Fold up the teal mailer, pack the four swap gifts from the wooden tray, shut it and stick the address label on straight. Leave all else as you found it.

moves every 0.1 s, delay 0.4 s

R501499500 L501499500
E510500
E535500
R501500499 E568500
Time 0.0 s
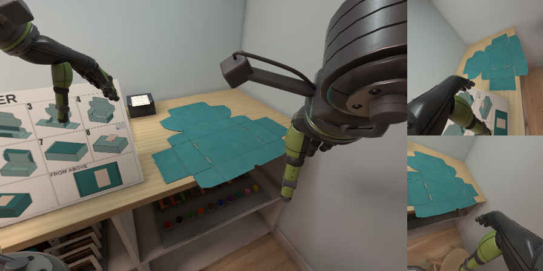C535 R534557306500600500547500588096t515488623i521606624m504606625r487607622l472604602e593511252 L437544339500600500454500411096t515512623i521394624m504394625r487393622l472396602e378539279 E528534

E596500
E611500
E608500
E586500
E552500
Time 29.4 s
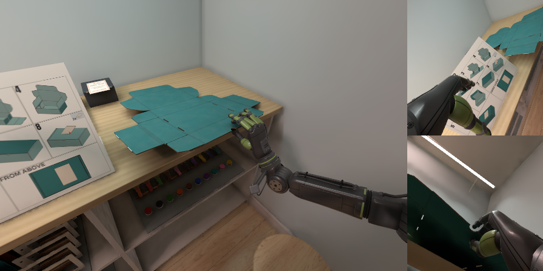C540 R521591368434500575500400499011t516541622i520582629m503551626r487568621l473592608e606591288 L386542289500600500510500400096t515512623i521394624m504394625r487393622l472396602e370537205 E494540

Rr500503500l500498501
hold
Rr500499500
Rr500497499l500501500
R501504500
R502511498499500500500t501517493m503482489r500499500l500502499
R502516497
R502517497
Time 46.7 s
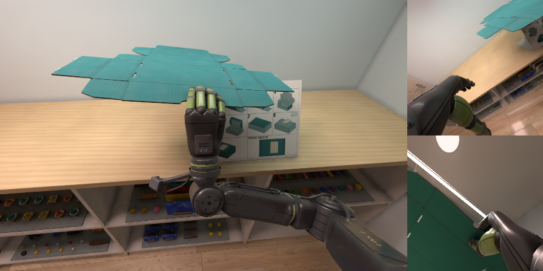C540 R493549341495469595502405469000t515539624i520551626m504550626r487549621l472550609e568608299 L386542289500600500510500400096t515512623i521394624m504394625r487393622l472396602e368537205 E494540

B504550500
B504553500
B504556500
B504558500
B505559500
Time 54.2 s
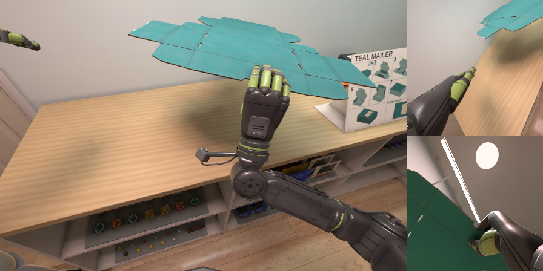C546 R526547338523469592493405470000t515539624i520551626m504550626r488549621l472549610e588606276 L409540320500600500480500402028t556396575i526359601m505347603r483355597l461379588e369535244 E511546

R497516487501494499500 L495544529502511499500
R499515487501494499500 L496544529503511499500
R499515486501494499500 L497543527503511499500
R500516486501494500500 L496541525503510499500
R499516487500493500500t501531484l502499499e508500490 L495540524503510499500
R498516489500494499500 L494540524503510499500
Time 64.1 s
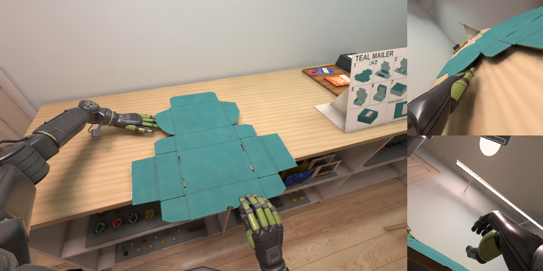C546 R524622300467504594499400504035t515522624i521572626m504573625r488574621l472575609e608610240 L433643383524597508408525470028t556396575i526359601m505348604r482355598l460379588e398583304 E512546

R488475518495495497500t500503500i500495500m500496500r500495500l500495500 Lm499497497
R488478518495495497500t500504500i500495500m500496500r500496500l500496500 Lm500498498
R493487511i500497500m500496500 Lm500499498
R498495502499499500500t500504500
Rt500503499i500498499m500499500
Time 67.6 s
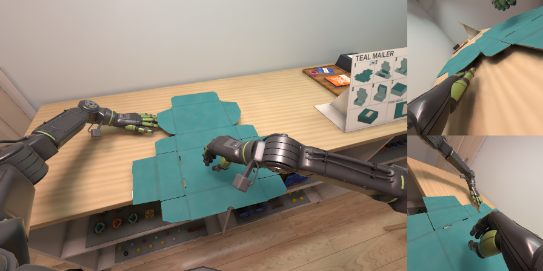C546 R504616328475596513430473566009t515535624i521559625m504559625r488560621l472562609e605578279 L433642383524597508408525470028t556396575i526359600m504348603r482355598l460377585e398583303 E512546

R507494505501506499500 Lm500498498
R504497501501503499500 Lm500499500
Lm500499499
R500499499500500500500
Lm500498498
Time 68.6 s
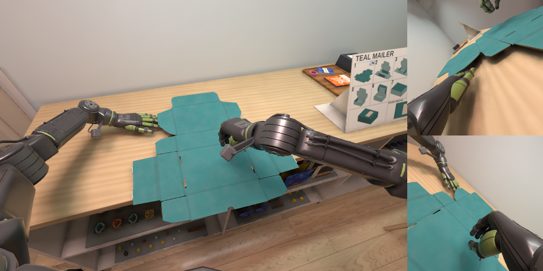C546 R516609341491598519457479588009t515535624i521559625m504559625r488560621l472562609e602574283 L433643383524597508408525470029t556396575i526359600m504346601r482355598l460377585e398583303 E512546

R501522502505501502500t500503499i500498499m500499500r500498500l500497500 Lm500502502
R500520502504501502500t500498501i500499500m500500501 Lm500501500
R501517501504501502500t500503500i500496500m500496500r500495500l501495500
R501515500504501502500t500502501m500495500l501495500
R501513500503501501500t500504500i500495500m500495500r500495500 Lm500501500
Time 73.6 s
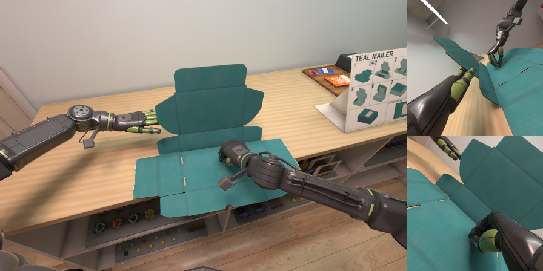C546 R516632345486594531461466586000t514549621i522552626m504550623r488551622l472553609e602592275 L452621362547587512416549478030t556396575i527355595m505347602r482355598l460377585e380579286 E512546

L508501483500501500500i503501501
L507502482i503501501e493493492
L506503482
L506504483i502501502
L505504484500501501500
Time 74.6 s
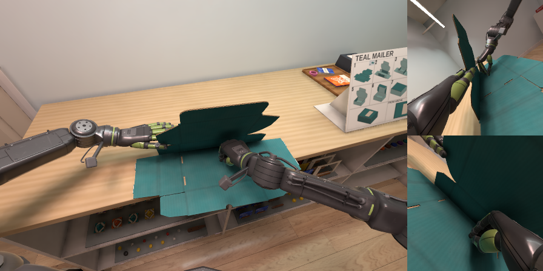C546 R516632345486594532461466586000t514549621i522552626m504550623r488551622l472553609e602592275 L460623346549587511416550480030t556396575i527357598m505347602r482355598l460377585e376576279 E512546

Lt499499499i502498497
Li502497496
Li502498496
Li502498496
L497497505i502498495
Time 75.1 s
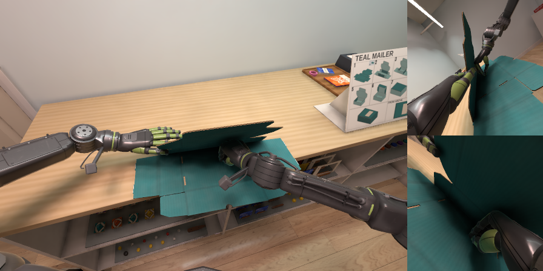C546 R516632345486594532461465586000t514549621i522552626m504550623r488551622l472553609e602592275 L461624343548587511415549480029t556397575i527359601m505347602r482355598l460377585e375575278 E512546

L493493513
L490492517500500501500i501499496
L490493516i501500498
L490495514
L491497513
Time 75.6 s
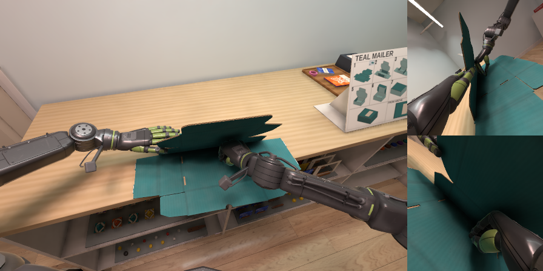C546 R516632345486594532461465586000t514549621i522552626m504550623r488551622l472553609e601592276 L460624344548587511415549480029t556396574i527357598m505347602r482355598l460377585e375575278 E512546

L492499513
L492499512i500500501
L492498511i500500502
L493498509
L495499506
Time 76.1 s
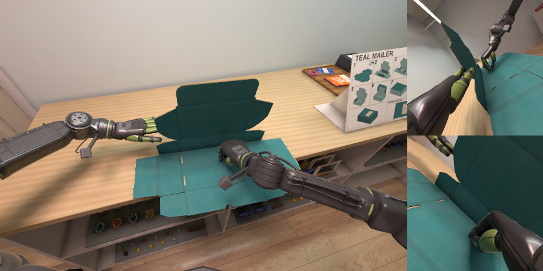C546 R516632345486594532461466586000t514549621i522552626m504550623r488551622l472553609e601592275 L454622353547588511415548480029t555396574i527356594m505347602r482355598l460377585e377576281 E512546

Li500501502
hold
hold
L487504497500500504500
L474509496499500508500i501501501e494489495
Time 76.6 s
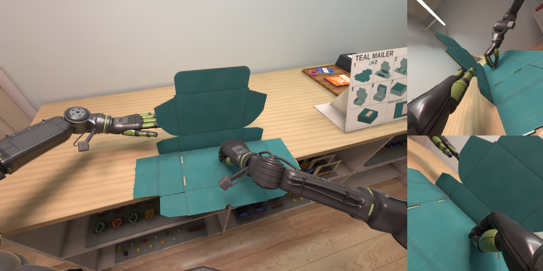C546 R516632345486594532461466586000t514549621i522552626m504550623r488551622l472553609e601592275 L450622359547588510415548480029t555396574i527356595m505347602r482355598l460377585e379578284 E512546

L475510496498500509500
L484511497498500509500
L492515497498500508500i500499500
L498517497499500506500
L501516496499500506500
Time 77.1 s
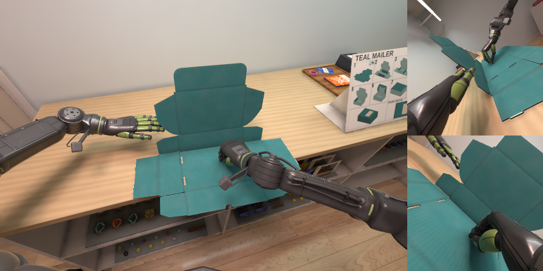C546 R516632345486594532461466586000t514549621i522552626m504550623r488551622l472553609e601592275 L444624358542590510412543480029t555396574i526357597m505347602r482355598l460377585e377576283 E512546

L502512495499500506500
L504505492
L505501488499500501500
L505499485500500501500
L507499483
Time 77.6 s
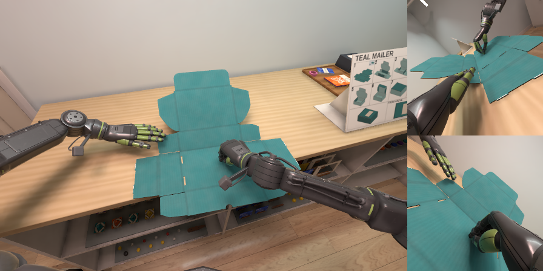C546 R516632345486594532461466586000t514549621i522552626m504550623r488551622l472553609e601592275 L439634356528596507407529478029t555396574i527356597m505347602r482355598l460377585e378576283 E512546

L508499482500500501500
L509499482
L509499482499499501500
L509499483499498501500
L510499483500497500500
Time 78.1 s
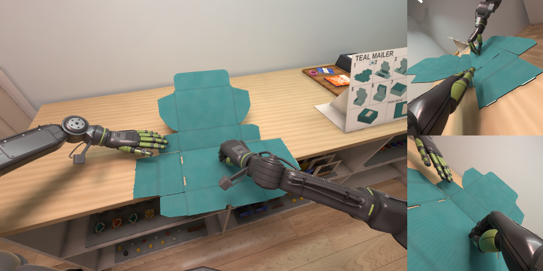C546 R516632345486594532461465586000t514549621i522552626m504550623r488551622l472553609e601592275 L442635349525597506406526478029t555396574i527356597m505347602r482355597l460377585e375574280 E512546

L512500483500497500500
L513501484500497501500
L514500485500496501500
L513500487500493501500
L514500490500490501500
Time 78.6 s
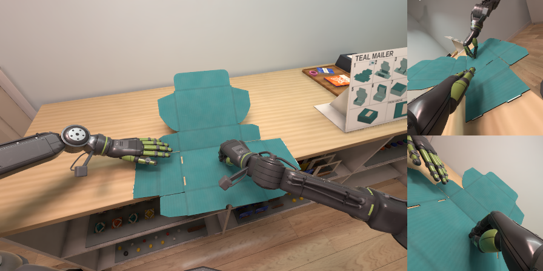C546 R516632345486594532461465586000t514549621i522552626m504550623r488551622l472553609e601592275 L446635341524597506406525475029t555396574i527356597m505347602r482355597l460377585e373570276 E512546

L517499491500488501500
L519498491499488501500
L519497492499489500500
L517496493500489500500
L504496491501491499500
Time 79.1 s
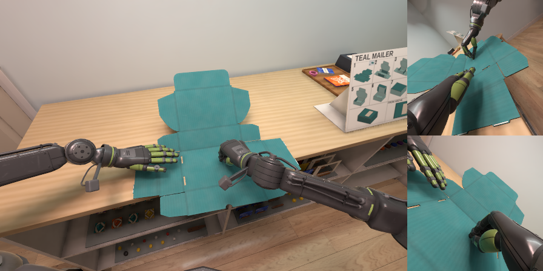C546 R516632345486594532461465586000t514550621i522552626m504550623r488551622l472553609e601592276 L453636334521597509409523465029t555396574i527356597m505347602r482355597l460377585e371567273 E512546

L489496488501495498500
L482497485501498498500
L482497485502498498500
L483496485502497498500
L484494484502497497500
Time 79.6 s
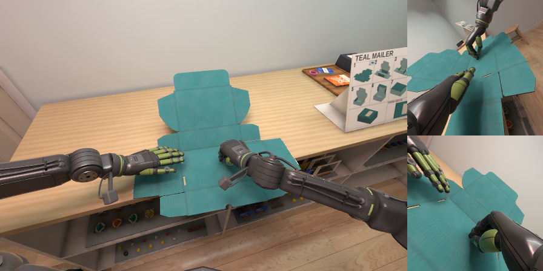C546 R515632345486594532461465586000t514550621i522552626m504550623r488551622l472553609e601592275 L459634329519597513419523446029t555396574i527356597m505347602r482355597l460377585e371567273 E512546

L486492483502497497500
L487490483503497497500
L488489482503497497500
L488489482502497496500
L493493488
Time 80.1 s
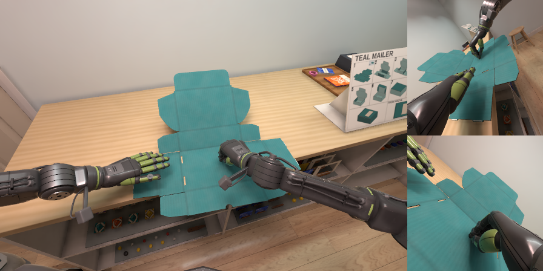C546 R516632345486594532461465586000t514550621i522552626m504550623r488551622l472553609e601592276 L450632321523596517422528444029t555396574i527356597m505347602r482355597l460377585e367555263 E512546

hold
Rt505522488 L501500500
hold
hold
hold
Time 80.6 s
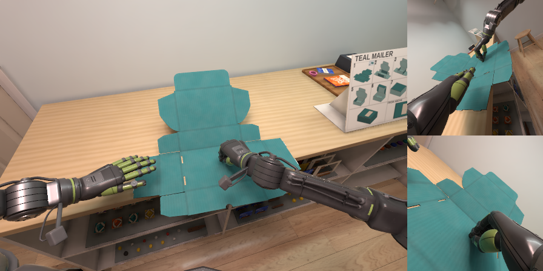C546 R516632345486594532461465586000t514550621i522552626m504550624r488551622l472553609e601592276 L444627313528593522427536441029t555396574i527356597m505347602r482355597l460377585e366548249 E512546

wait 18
L496499507501502500500
L492499514501503500500
L492499515500504500500e503489518
L493498516500505500500
L491499521500506500500e503496518
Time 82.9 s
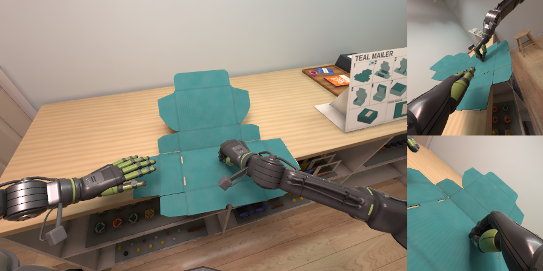C546 R516632345486594532461465586000t514550621i522552626m504550623r488551622l472553609e601592276 L444627313527594522427535441029t555396574i527356597m505347602r482355597l460377585e366548249 E512546

L487500530500508500500
L485499537500510500500
L486498540500510500500
L487497540500510500500
R501504499e498501500 L486498540500509500500e501564506
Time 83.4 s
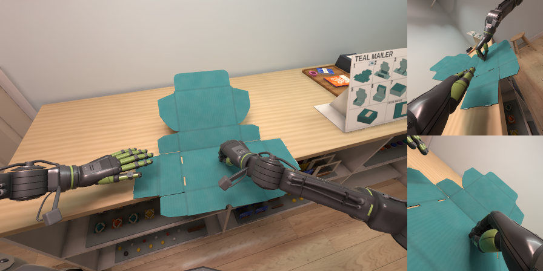C546 R516632345486594532461465586000t514550621i522552626m504550623r488551622l472553609e601592276 L439627322529593520422536448029t555396574i527356597m505347602r482355597l460377585e368543258 E512546

L485501542500508501500
L487504547501507501500
L488509550500506501500
L492511550500506501500
L495511547500505501500
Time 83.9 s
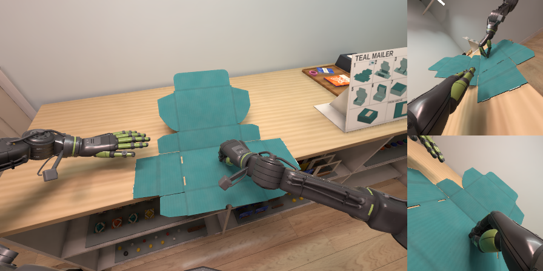C546 R516632345486594532461466586000t514550621i522552626m504550623r488551622l472553609e601592275 L430627343533593514414536464029t555396574i527356597m505347602r482355597l460377585e368561267 E512546

L497510539501505501500
L501507529501505501500
L511503520501503500500
L522500513
L530500511501500500500
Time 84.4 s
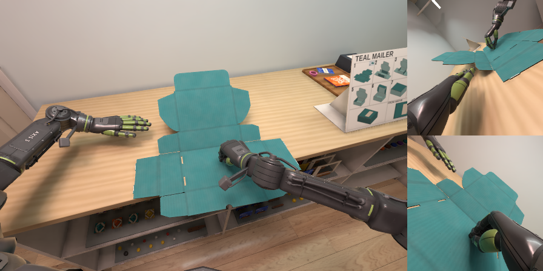C546 R516632345486594532461465586000t514550621i522552626m504550623r488551622l472553609e602592275 L425632367535593510411536473029t555396574i527356597m505347602r482355597l460377585e386588288 E512546

L535500511501500499500
L532499510
L526498507501500498500
L517495501
L511491495501500497500
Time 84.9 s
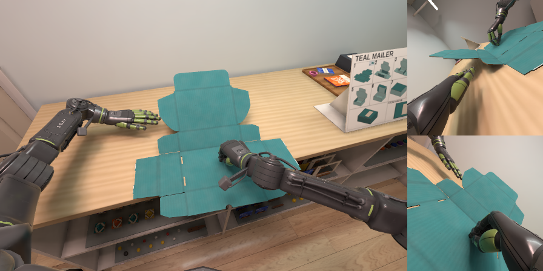C546 R516632345486594532461465586000t514550621i522552626m504550623r488551622l472553609e601592275 L433635380536593508409537479029t555396574i527356597m505347602r482355597l460377585e400589302 E512546

L508486489501500497500
L507484485501500497500
L508483483501500497500
L508484483501500497500
L508487483501500497500i499503503
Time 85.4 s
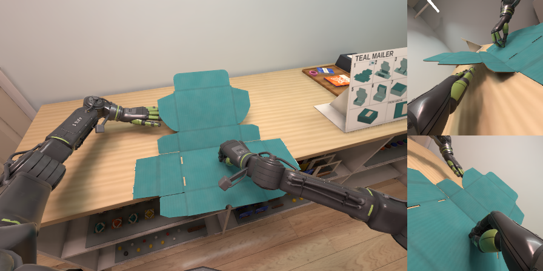C546 R515632345486594532461465586000t514550621i522552626m504550623r488551622l472553609e601592275 L445633383539592509411540480029t555396574i527356597m505347602r482355597l460377585e403591303 E512546

L508489483i500500499
L509491481500500498500i500502501
L509491480500500498500i500498497
L508494480500500498500i501498497
L508496480i501497496
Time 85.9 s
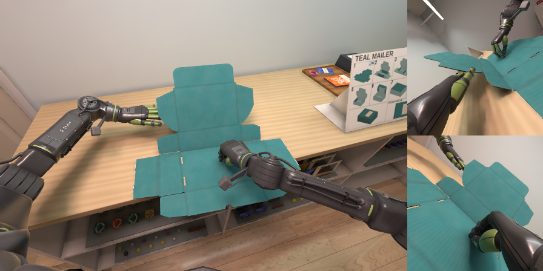C546 R516632345486594532461465586000t514550621i522552626m504550623r488551622l472553609e601592275 L449625375544589511413545480029t555396574i527357598m505347602r482355597l460377585e394592295 E512546

L508498481
L507499481501500499500i501498498
L507500480i501498498
L507500480500501499500
L506500481500501499500i502500500
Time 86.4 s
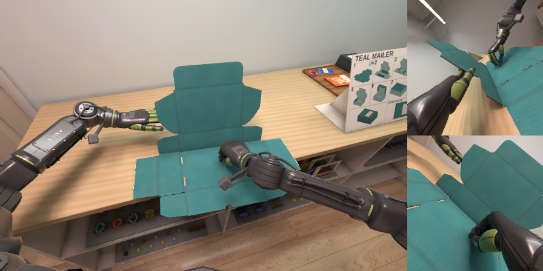C546 R516632345486594532461465586000t514550621i522552626m504550623r488551622l472553609e601592275 L453622365546588511414548480029t555396574i526357597m505347602r482355597l460377585e387591287 E512546

L506501482
L507501482
L507501482i502500501
L505503483500500501500
L505505484i502502502
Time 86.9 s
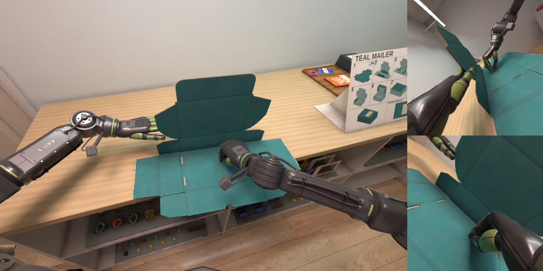C546 R516632345486594532461465586000t514550621i522552626m504550623r488551622l472553609e601592275 L457622354548587511415549480030t555396574i526355594m505347602r482355597l460377585e381590280 E512546

L504505484500501501500i502501500
L503505485
L502503491i502502502
L501500497500500501500i502502502
L501499499t500501501
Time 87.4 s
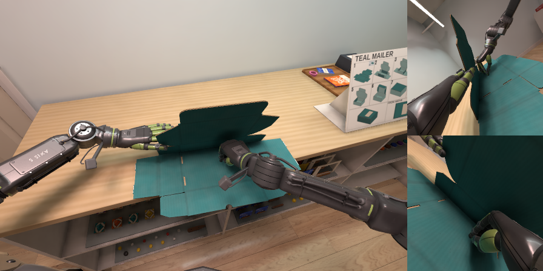C546 R516632345486594532461465586000t514550621i522552626m504550623r488551622l472553609e601592275 L460624345548587511415549480030t555396574i526355595m505347602r482355597l460377585e378587275 E512546

Li502502503
L500499501i502501502
L497496507
L494494513i502503503
L493493516i501503504
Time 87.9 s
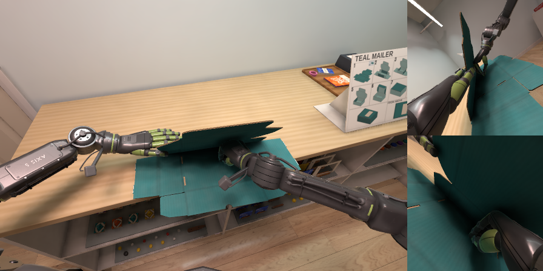C546 R516632345486594532461465586000t514550621i522552626m504550623r488551622l472553609e601592275 L460625342547588511415548480030t555396574i527356595m505347602r482355597l460377585e376585273 E512546

L493492516
L493492515
L494493514i500501501
L497495508
hold
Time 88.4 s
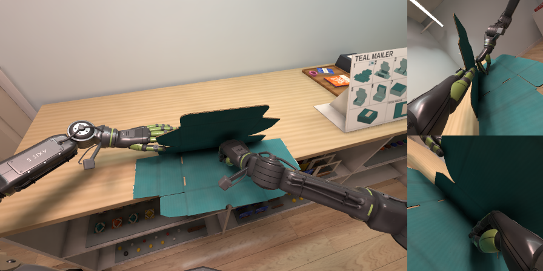C546 R516632345486594532461465586000t514550621i522552626m504550623r488551622l472553609e601592275 L458624346547588511415548480030t555397575i528357597m505347602r482355597l460377585e378587275 E512546

hold
L500499500
L497499505i500500499
L495499510
L494500514i500499498
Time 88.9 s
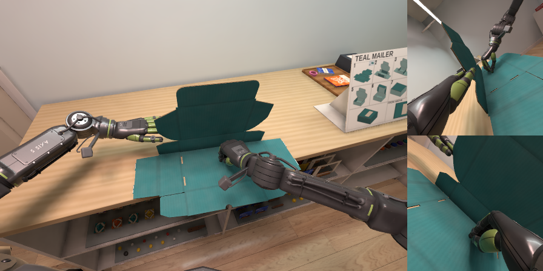C546 R515632345486594532461465586000t514550621i522552626m504550623r488551622l472553609e601592275 L455621353547588511415548480029t555397575i527358599m505347602r482355597l460377585e380587279 E512546

L495500513i501499499
L498499508i501500500
hold
Li501499500
Li501499500
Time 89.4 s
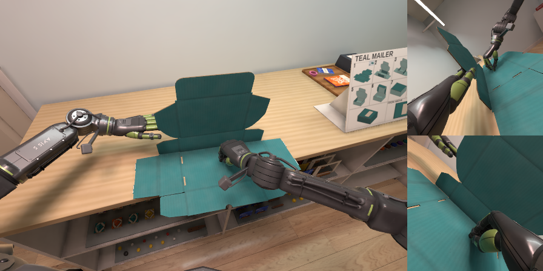C546 R516632345486594532461465586000t514550621i522552626m504550623r488551622l472553609e601592275 L453621357547588511415548480029t555397575i526358598m505347602r482355597l460377585e382589281 E512546

L500499500i501499498
L499501505i500501501
L498503511i501500500
L497504514i501499498
L497504513i501498497
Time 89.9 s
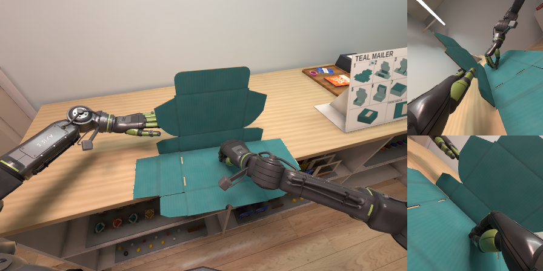C546 R516632345486594532461465586000t514550621i522552626m504550623r488551622l472553609e601592275 L452621359547588511415548480030t555397575i527357598m505347602r482355597l460377585e383589283 E512546

L498501508
L500499502i500499499
hold
hold
L500503505i500501501
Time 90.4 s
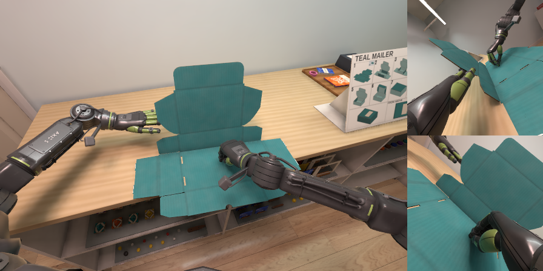C546 R515632345486594532461465586000t514550621i522552626m504550623r488551622l472553609e601592275 L451623365547588511415548480030t555397575i527356596m505347602r482355597l460377585e386591287 E512546

L499507511
L498508513i500501501
L497507512
L498504507
hold
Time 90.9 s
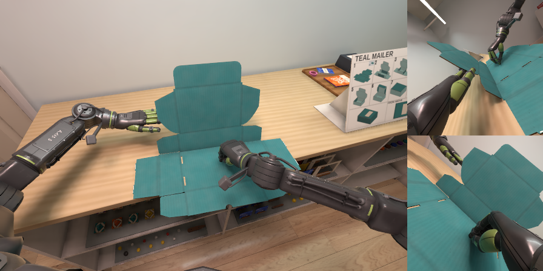C546 R516632345486594532461465586000t514550621i522552626m504550623r488551622l472553609e601592275 L450625367547588511415548480030t555397575i527356596m505347602r482355597l460377585e388592288 E512546

hold
Li500500501
R501503499
R504496499499501500500e503494502
R508488498 Li500501500
R512484499499501500500m501493497
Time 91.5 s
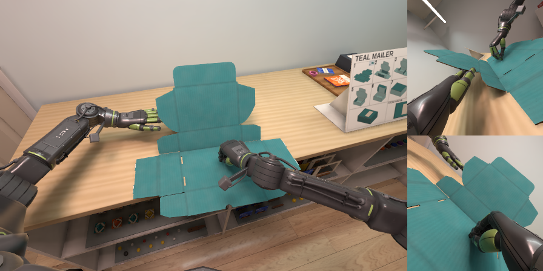C546 R515632345486594532461465586000t514550621i522552626m504550623r488551622l472553609e601592275 L449628372547588511415548480030t555397575i527357596m505347602r482355597l460377585e392593292 E512546

R515486499499501499500 Li500499499
R520492501498496499500 Li500499499
R525496504498490499500i497482492
R532497506498488498500
R539497508498488498500
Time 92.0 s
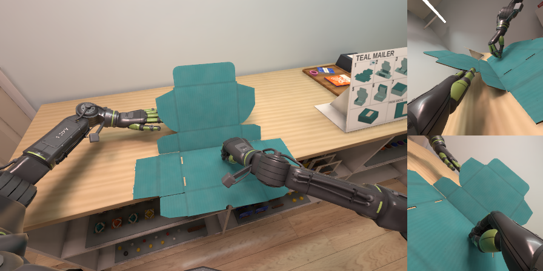C546 R518629344486594531462466586000t514550621i522552626m504550624r488551622l472553609e604589275 L449627371547588511415548480030t555397575i526357598m505347602r482355597l460377585e392593292 E512546

R540497509498489499500t504522488e517463492
R539498509498490499500
R538498509498491499500e508470497
R536497509498492499500e506487495
R533496508499492499500
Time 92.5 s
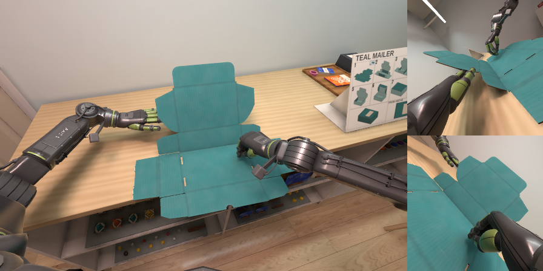C546 R533627347486596525448471580000t514550621i524550625m504550624r488551622l472553609e614576270 L449627371547588511415548480030t555397575i526357597m505347602r482355597l460377585e392593292 E512546

R533497508499491499500e502515493
R534499508498489498500
R531499507498488498500
R524499505498488499500
R517500503498491499500
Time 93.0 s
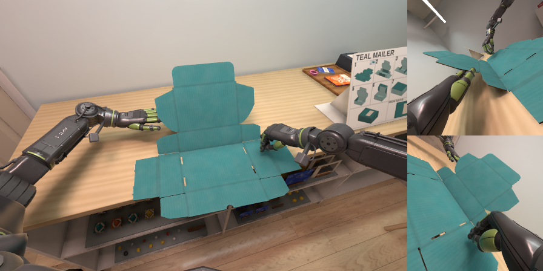C546 R553625353484597519435475572000t514551621i524549625m504550624r488551622l472553609e619564267 L449627371547588511415548480030t555397575i526357597m505347602r482355597l460377585e391593292 E512546

R511502502499495498500
R507507501499497498500
R506511501
R505513501499499499500
R504513501499499498500
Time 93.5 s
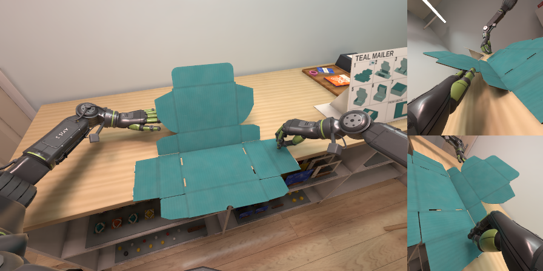C546 R568626356483598512421479558000t514551621i524549625m504550624r488551622l472553609e617572267 L449628371547588511415548480030t555397575i526357597m505347602r482355597l460377585e391593292 E512546

R502509501500499499500
hold
hold
R501503499
hold
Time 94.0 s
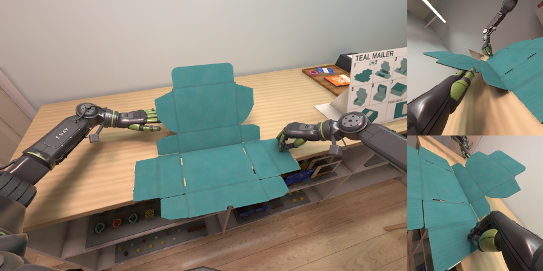C546 R571632357485598510419482556000t514551621i524549625m504550624r488551622l472553609e614575270 L449628371547588511415548480030t555397575i526357597m505347602r482355597l460377585e391593292 E512546

L500494497
L498487494500500501500
L497483490500500502500e491495493
L498484487
L500487486500500501500i501500500
L501490486499500501500
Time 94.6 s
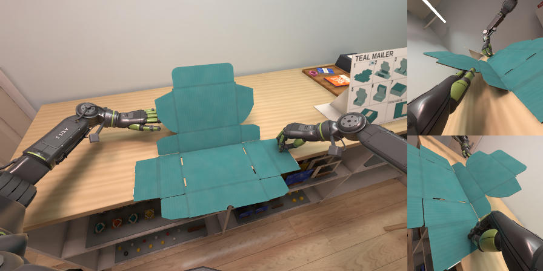C546 R571632358485598510419482555000t514551621i524549625m504550624r488551622l472553609e614575270 L449627371547588511415548480030t555397575i526357597m505347602r482355597l460377585e391593292 E512546

L502492483499501501500
L502493479500501501500
L503494476i501499499
L505496473500500501500
L505496472
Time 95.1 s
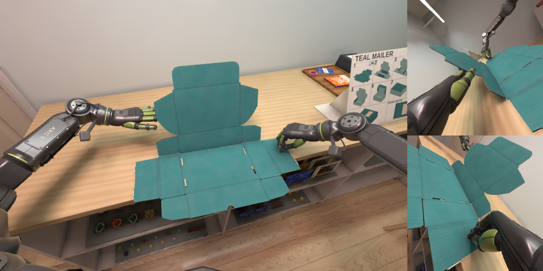C546 R572632358485598510419482555000t514551621i524549625m504550624r488551622l472553609e614575270 L448620366544589511413546480030t555397575i526357597m505347602r482355597l460377585e385589287 E512546

L505497472
L505499473500500501500
L505502474499500503500
L505504475499501504500
L504507475499501504500
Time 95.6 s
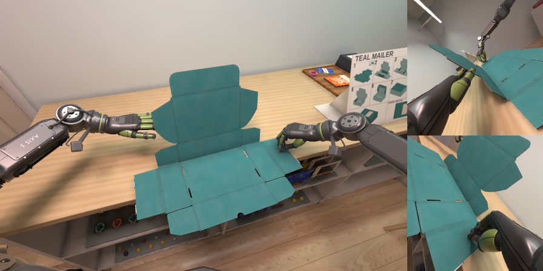C546 R572632358485598510419482555000t514551621i524548625m504550624r488551622l472553609e614575270 L449618352542590510412544480030t555397575i527356597m505347602r482355597l460377585e377583277 E512546

L503510476499500503500
L503510478499500503500
L504511480499501505500
L504512480499501506500
L504513481499500507500i501501500
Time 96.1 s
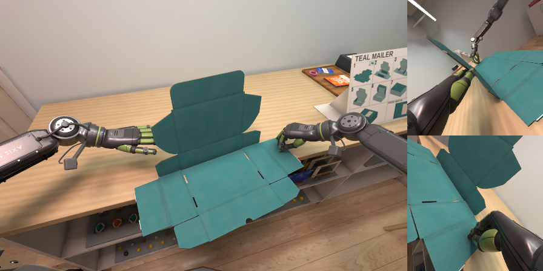C546 R572632358485598510419482555000t514551621i524548625m504550624r488551622l472553609e614575271 L451619340538592509410539480030t555397575i527356596m505347602r482355597l460377585e371573270 E512546

L504514484499500507500
L504513487499500506500
L504511491499500505500
L504511492499501505500i499500501
L503510494499501505500
